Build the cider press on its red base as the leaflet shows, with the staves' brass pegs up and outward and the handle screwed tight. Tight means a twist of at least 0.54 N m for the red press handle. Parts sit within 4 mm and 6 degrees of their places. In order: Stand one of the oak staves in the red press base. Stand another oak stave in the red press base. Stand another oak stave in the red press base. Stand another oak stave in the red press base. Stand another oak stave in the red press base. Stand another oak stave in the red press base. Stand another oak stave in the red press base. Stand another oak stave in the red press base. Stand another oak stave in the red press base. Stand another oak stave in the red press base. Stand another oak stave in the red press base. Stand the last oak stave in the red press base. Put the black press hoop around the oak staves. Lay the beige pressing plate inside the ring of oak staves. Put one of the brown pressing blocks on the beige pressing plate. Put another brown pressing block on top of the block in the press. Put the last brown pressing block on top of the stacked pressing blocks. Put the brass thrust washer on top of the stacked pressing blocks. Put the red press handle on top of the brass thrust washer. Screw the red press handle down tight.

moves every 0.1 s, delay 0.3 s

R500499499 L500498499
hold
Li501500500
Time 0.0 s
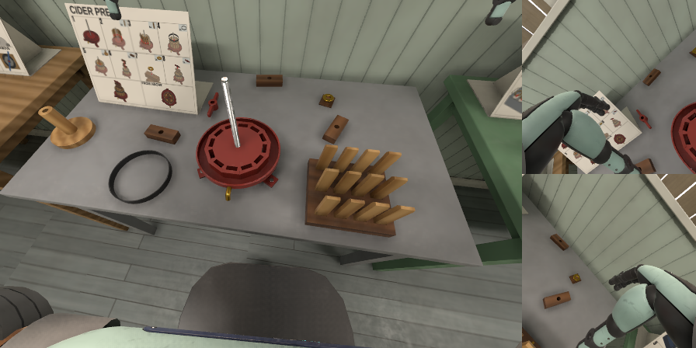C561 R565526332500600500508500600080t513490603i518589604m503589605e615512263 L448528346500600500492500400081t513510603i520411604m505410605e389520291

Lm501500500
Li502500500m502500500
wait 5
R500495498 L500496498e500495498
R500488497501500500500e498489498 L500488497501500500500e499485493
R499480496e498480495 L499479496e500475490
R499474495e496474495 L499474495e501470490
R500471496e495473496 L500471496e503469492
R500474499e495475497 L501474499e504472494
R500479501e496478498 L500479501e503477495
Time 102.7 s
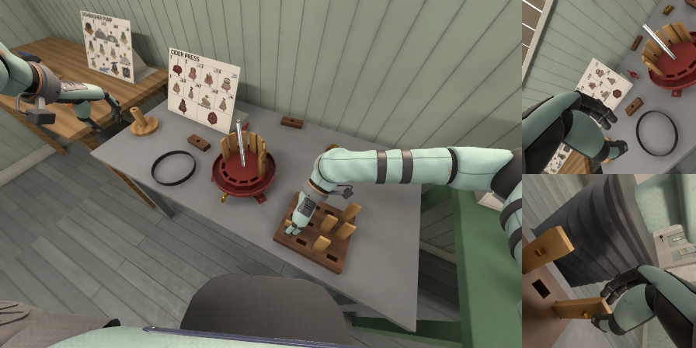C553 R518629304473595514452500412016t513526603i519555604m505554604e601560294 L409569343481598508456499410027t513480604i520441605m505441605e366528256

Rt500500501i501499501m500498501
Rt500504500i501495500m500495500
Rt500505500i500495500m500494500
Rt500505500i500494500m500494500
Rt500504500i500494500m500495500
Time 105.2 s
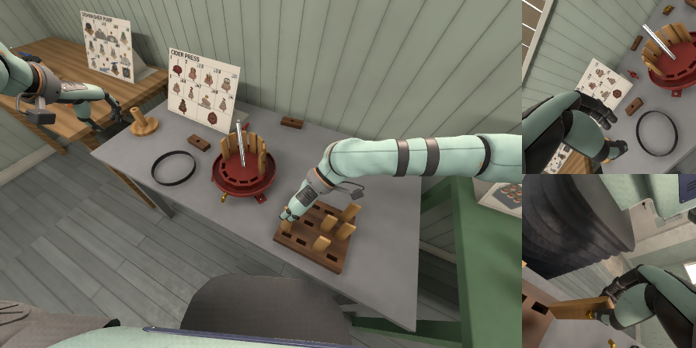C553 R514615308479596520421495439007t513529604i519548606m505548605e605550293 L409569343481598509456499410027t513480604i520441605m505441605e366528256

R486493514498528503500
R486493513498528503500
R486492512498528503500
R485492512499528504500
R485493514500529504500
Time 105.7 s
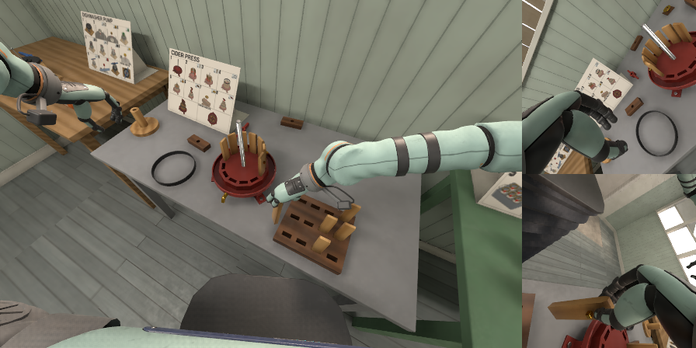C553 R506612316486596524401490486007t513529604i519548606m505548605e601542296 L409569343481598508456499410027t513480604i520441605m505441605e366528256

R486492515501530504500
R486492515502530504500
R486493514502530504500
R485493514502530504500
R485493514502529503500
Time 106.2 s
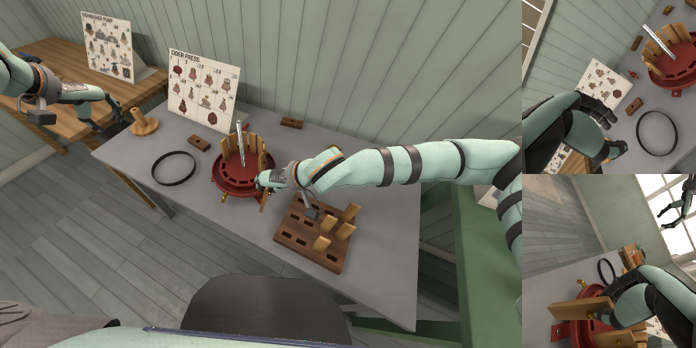C553 R499609324494596528408484534007t513529604i519548606m505548605e596559298 L409569343481598509456499410027t513480604i520441605m505441605e366528256

R486493514503529503500
R486493514503529503500
R486493514503529503500
R486492513504529502500e454514506
R486493512504527501500
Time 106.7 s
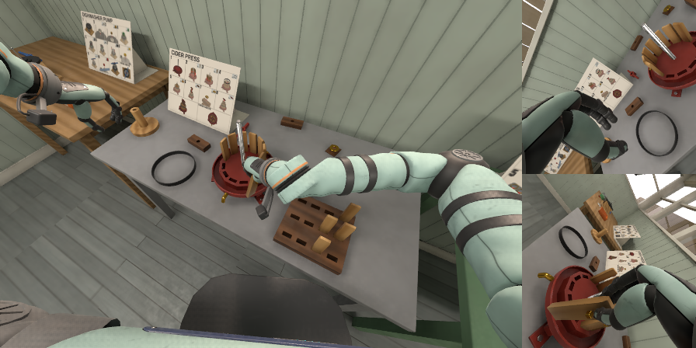C553 R491605333504595531445477580007t513529604i519548606m505548605e579571303 L409569343481598508456499410027t513480604i520441605m505441605e367528256

R488496511503524501500
R491499509503520501500
R494504505503518501500
R498508502503516500500
R500511500502509499500e486508495
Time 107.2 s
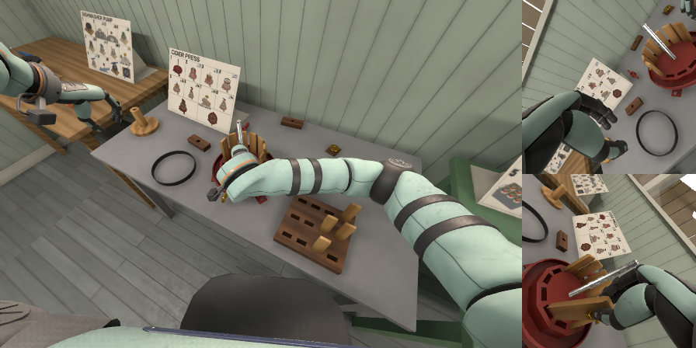C553 R485604339514594531482472594007t513529604i519548606m505548605e557578304 L409569343481598508456499410027t513480604i520441605m505441605e367528256

R501511499501503500500e496501499
R501506499
hold
hold
Rt500516494m499493497
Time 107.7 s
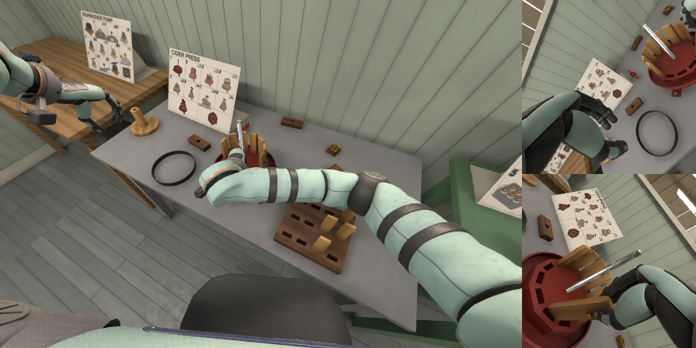C553 R484609340519593531497469595007t513529604i519548606m505548605e551583301 L409569343481598509456499410027t513480604i520441605m505441605e367528256

hold
hold
hold
hold
hold
R501499499503498499500
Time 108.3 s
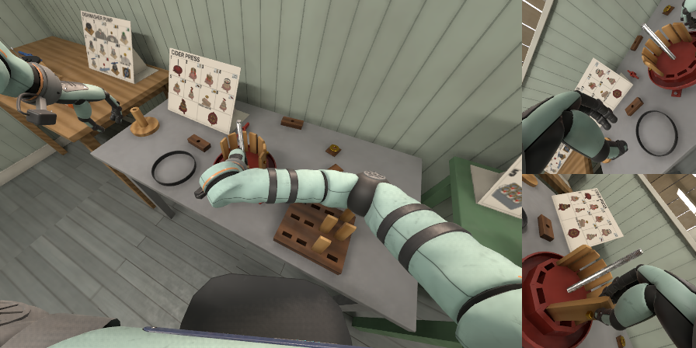C553 R484609340519593531497469595007t512529604i519548606m505548606e551583301 L409569343481598508456499410027t513480604i520441605m505441605e367528256

R501501500505496498500
R501502499504497499500
R501502499
R500503499
R501503498
R502501496
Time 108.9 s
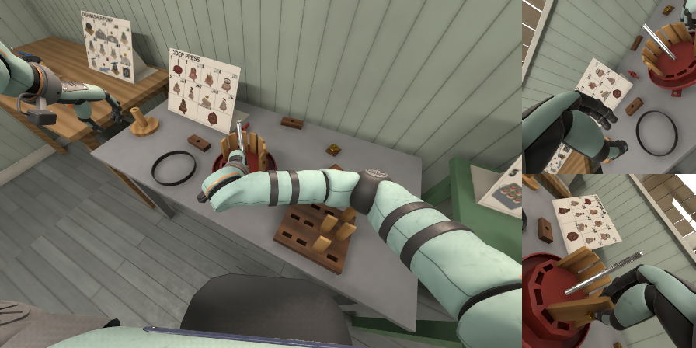C553 R484611341519591536493464593007t512529604i519548606m505548606e552582302 L409569343481598508456499410027t513480604i520441605m505441605e367528256

R503499495
R503498497497501499500
R502498500493501498500
R498497507489501496500
R495497514487501494500
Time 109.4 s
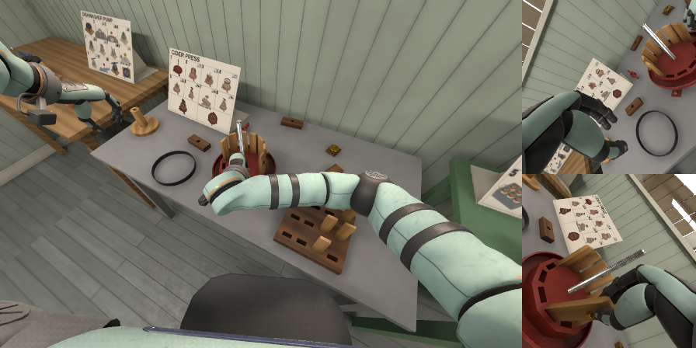C553 R484612339519591536493465593007t512529604i519548606m505548606e552583301 L409569343481598508456499410027t513480604i520441605m505441605e367528256

R493498517485501494500
R493498517486500495500e481481506
R495498512490500497500e486485505
R498499506495500499500e492492502
R500501502
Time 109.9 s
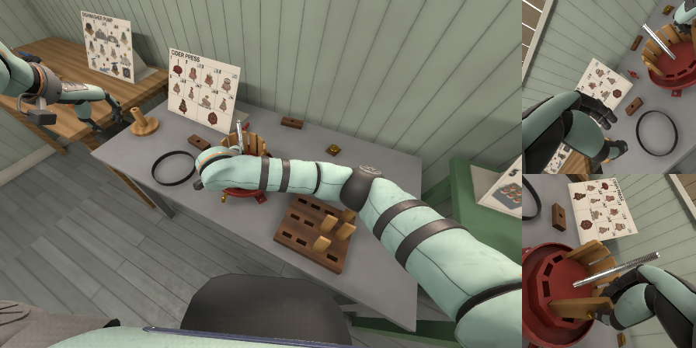C553 R482612345528595513493489599007t512529604i519548606m505548606e544577303 L409569343481598508456499410027t513480604i520441605m505441605e367528256

R500501501
hold
hold
R501499499
hold
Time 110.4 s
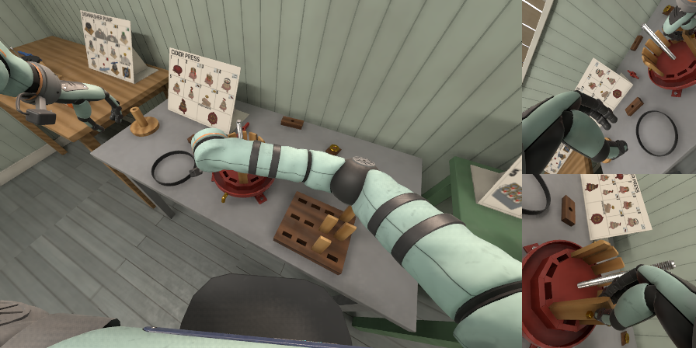C553 R481613348531595506493496600007t512529604i519548606m505548606e542575304 L409569343481598509456499410027t513480604i520441605m505441605e367528256

hold
R501498499
R501500499
R501504499
R501507498
R501507498
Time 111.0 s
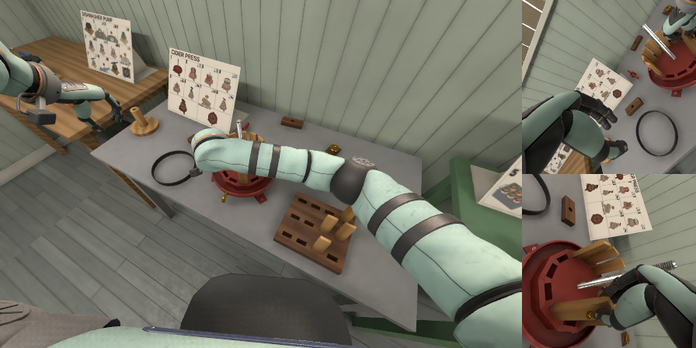C553 R481613349530595506493496600007t512529604i519548606m505548606e542575304 L409569343481598509456499410027t513480604i520441605m505441605e367528256

R501506499
R501505499
R501503499t500508498i500496499m500496499
R501500498500500500500t501500500i500499500m500499500
Rt500499500i500501500m500501500
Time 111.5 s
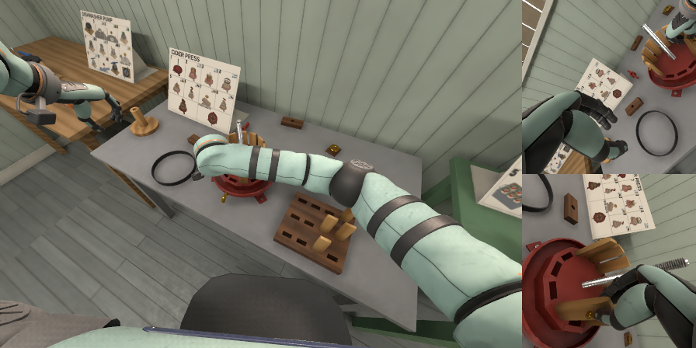C553 R481618349531595506493496600007t512529604i519548606m505548606e542577303 L409569343481598509456499410027t513480604i520441605m505441605e367528256

Rt500499500i499502500m500502500
Rt500499500i499503500
Rt500498500i500503500m500503500
Rt500492499i500509499m500509499
Rt500493500
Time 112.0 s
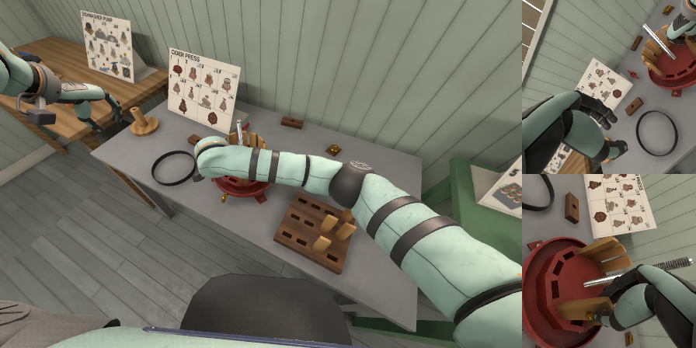C553 R481618348531595506493496600011t512526605i519551606m505550606e542577303 L409569343481598509456499410027t513480604i520441605m505441605e367528256

Rt500495500i501506500
Rm501502500
hold
hold
R501493499
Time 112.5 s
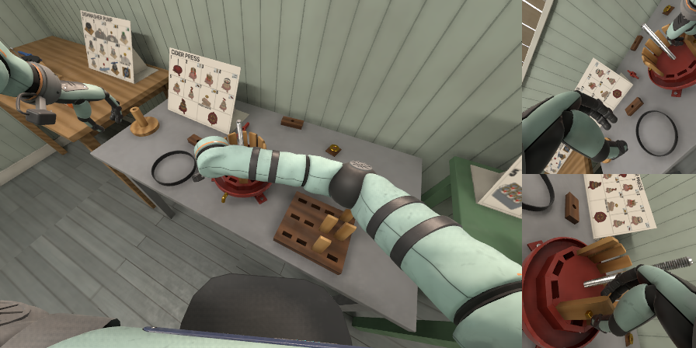C553 R481618348531595506493496600027t512520604i520559606m505559605e542577303 L409569343481598509456499410027t513480604i520441605m505441605e367528256

R501482499
R501476498499498500500
R502477498498494501500
R506481496496490503500
R511486491494486504500
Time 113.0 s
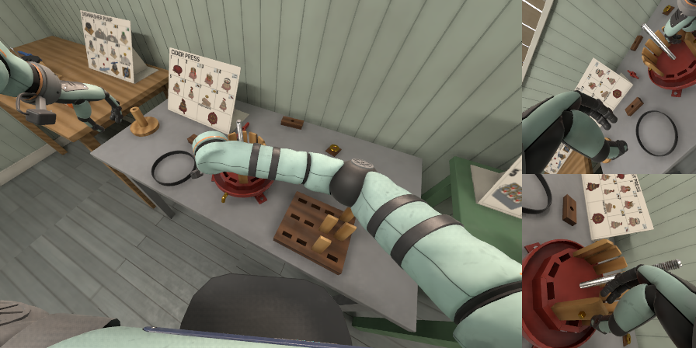C553 R481612348530595506491496600027t512519604i520559606m506559605e542575304 L409569343481598509456499410027t513480604i520441605m505441605e367528256

R516492487492483504500m500501500
R520498484490480503500
R522502481489478502500
R523504479489475502500
R524504478489473500500
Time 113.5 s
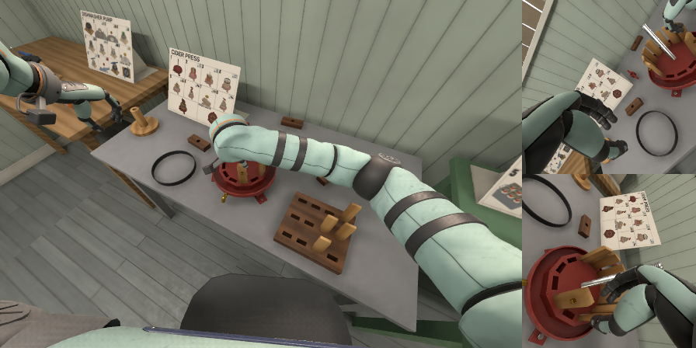C553 R488607342523597501460508591028t512519604i520559606m506560605e557575305 L409569343481598509456499410027t513480604i520441605m505441605e367528256

R524504477490473499500
R524504477492473498500
R524504477493472497500
R525504476495471496500
R525504475498471497500
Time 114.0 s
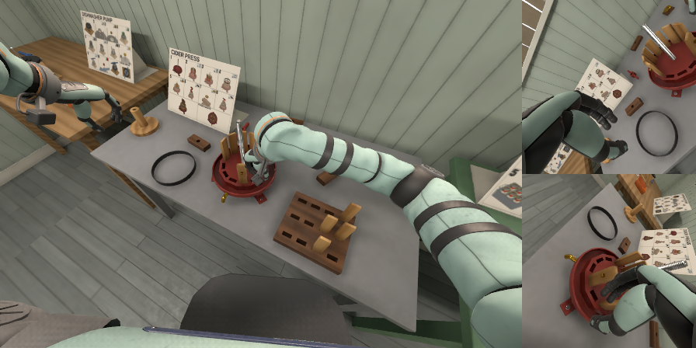C553 R499609331524597497424521562028t512519604i520559606m506560605e576579301 L409569343481598509456499410027t513480604i520441605m505441605e367528256

R525504475501472498500
R526504475502472498500e524510482
R525504475504472500500
R525505475506471502500
R525505476506472504500
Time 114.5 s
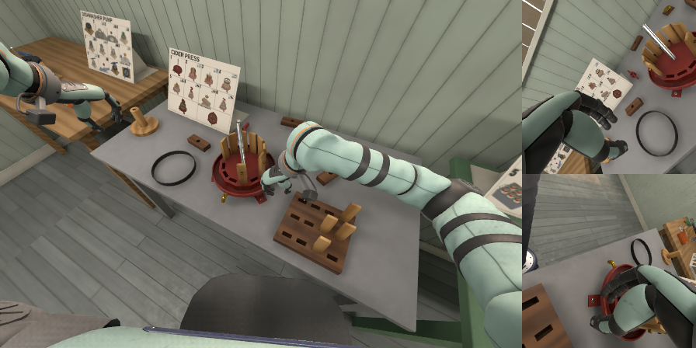C553 R513612318527595513404526509028t512519604i520559606m506560605e590582293 L409569343481598509456499410027t513480604i520441605m505441605e366528256

R525504478506473505500
R525504479507473507500e527513463
R525505479507473509500e526514458
R524505479506474510500e524510457
R524505480505474511500e521505458
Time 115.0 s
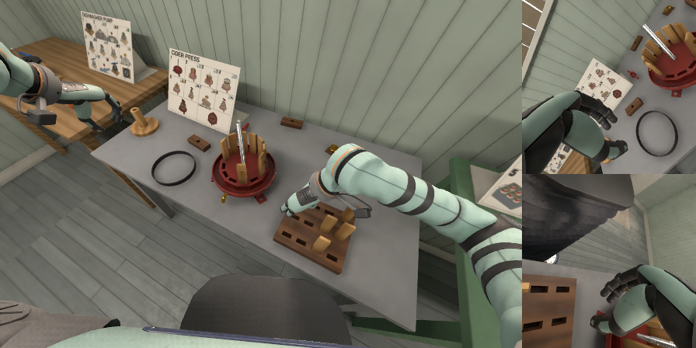C553 R525614306504594535409518462028t512519604i520559606m506560605e605589276 L409569343481598508456499410027t513480604i520441605m505441605e366528256

R523504482504474512500e518502462
R522504483503475513500e514501468
R520504485502477512500e510500475
R517504487501480510500
R513503490501484507500
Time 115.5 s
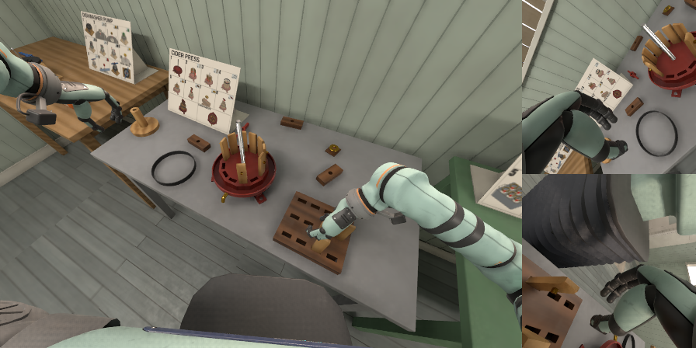C553 R535616297469588537432506427028t512519604i520559606m506560605e616592254 L409569343481598509456499410027t513480604i520441605m505441605e366528257

R508502493500489505500
R504500496500494503500
hold
R501499499
hold
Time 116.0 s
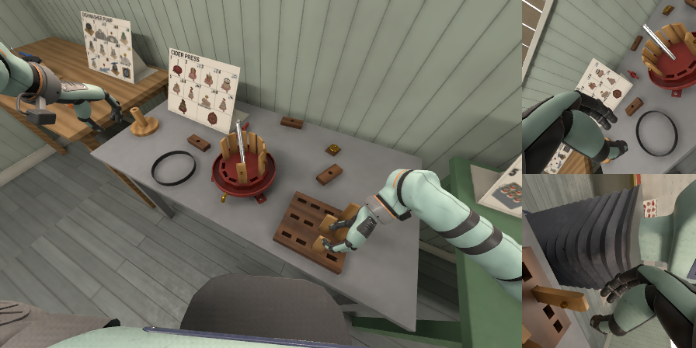C553 R540618292449581527452500412028t512519604i520559606m506560605e618591248 L409569343481598509456499410027t513480604i520441605m505441605e366528257

hold
hold
hold
R500500499
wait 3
R500507499
R500514499500500499500t500502500i500498500m500497500
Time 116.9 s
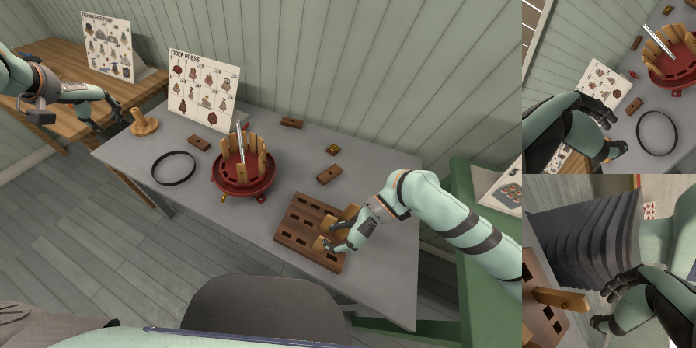C553 R540618292449582527453500412028t512519604i520559606m506560605e618591248 L409569343481598509456499410027t513480604i520441605m505441605e366528257

R499516499t501505499i499496499m500497499
R499516500t500502500i500498500m500498500
R500515500
R500512499
R500506498
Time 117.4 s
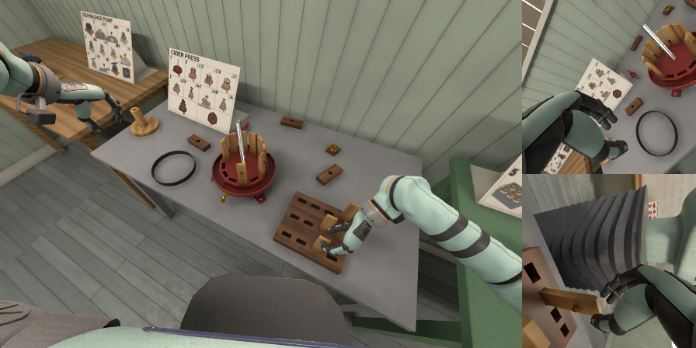C553 R540625293450582527453500412022t513522604i520557605m506557605e616594247 L409569343481598509456499410027t513480604i520441605m505441605e366528257

hold
hold
Rt500502500i500496500m500497500
Rt500505500i500494500m500495500
Ri500493500m500495500
Rt500504500i500493500m500495500
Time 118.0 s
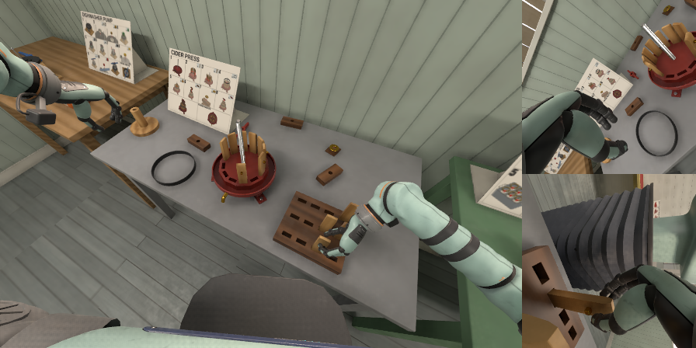C553 R540629293450582527453500412022t513522604i520556606m506557605e615596246 L409569343481598509456499410027t513480604i520441605m505441605e366528257

Rt500504500i500493500m500495500
Rt500504500i500493499m500494500
Rt500499500i499498499m500494500
Ri499499499m500494500
Rt501507498i499495499m500499499
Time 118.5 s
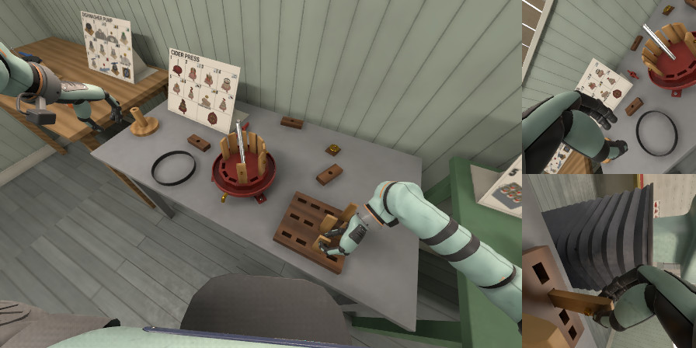C553 R540629293450582527453500412010t513526605i521548606m506550606e615596246 L409569343481598509456499410027t513480604i520441605m505441605e366528257

Rt501515496i499493498m499498498
Rt502521493i498490496m499495496
Rm499493496
R500495499501501500500t502518494i497490496
R500490499
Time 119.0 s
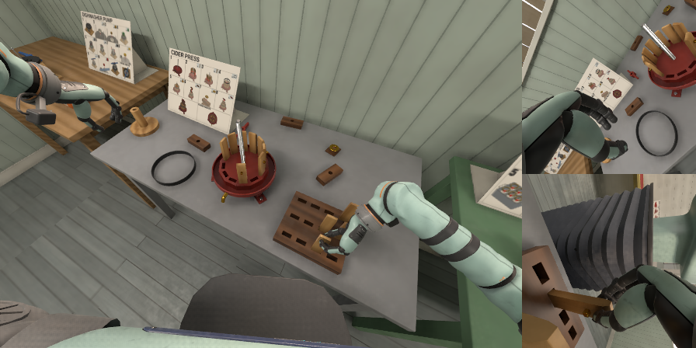C553 R540629293450582527453500412008t513526605i521546606m505547606e615596246 L409569343481598509456499410027t513480604i520441605m505441605e366528257

R500484499
R500478499500501500500i498489496
R498477501499507500500
R496479504498513501500e502498497
R492483508497517501500e497504498
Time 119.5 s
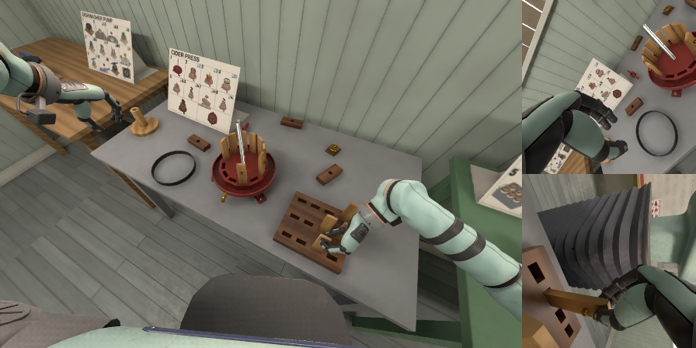C553 R540624293450582528452501413007t513527605i520547606m505547605e617593247 L409569343481598509456499410027t513480604i520441605m505441605e366528257

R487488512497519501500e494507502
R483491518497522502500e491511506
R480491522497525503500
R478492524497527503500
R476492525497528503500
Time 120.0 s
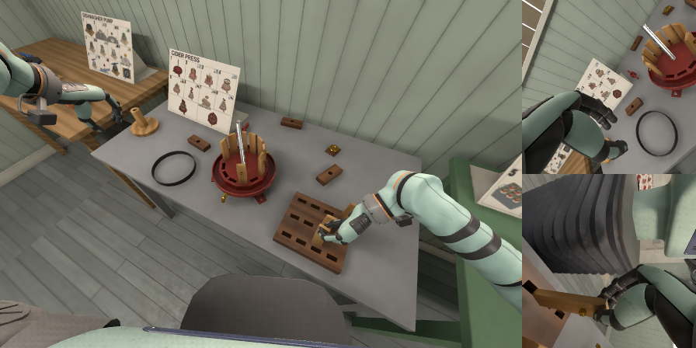C553 R535616298459583537429496430006t513527605i521546606m505547605e615595249 L409569343481598509456499410027t513480604i520441605m505441605e366528257

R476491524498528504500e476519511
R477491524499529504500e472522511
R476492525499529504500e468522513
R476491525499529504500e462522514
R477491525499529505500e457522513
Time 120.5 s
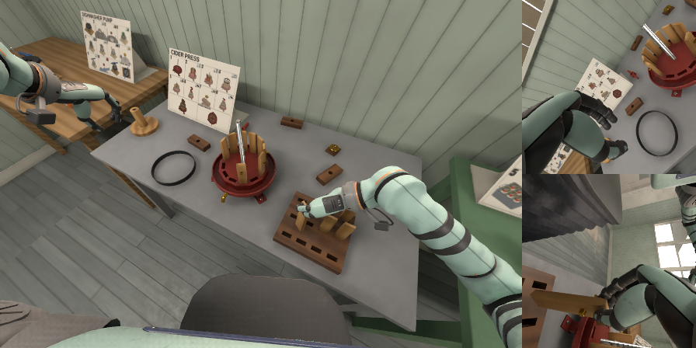C553 R522611314479584550403488480006t512527605i521546606m505547605e604604255 L409569343481598509456499410027t513480604i520441605m505441605e366528257

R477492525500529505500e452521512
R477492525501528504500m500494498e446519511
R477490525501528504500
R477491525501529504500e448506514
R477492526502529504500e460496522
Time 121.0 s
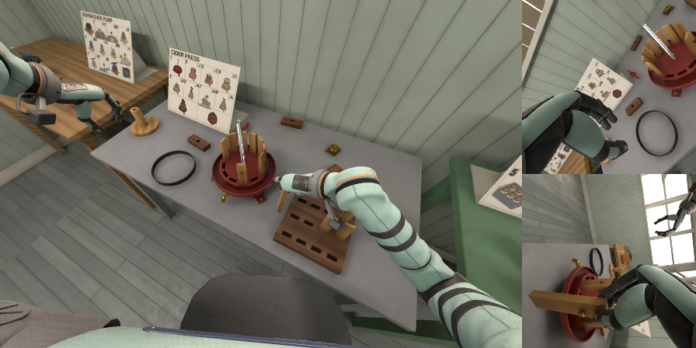C553 R512608327498585553406480528006t512527605i521546606m505547605e580615263 L409569343481598508456499410027t513480604i520441605m505441605e366528257

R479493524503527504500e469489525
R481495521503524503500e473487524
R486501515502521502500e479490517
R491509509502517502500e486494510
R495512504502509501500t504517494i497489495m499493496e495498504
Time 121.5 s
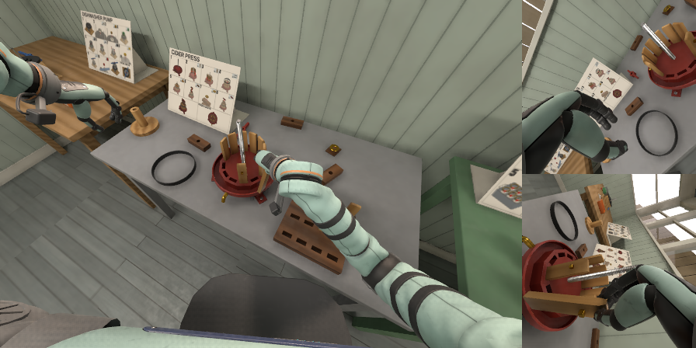C553 R499604343520584550437472573006t512528604i521546606m506548606e559613274 L409569343481598508456499410027t513480604i520441605m505441605e367528257

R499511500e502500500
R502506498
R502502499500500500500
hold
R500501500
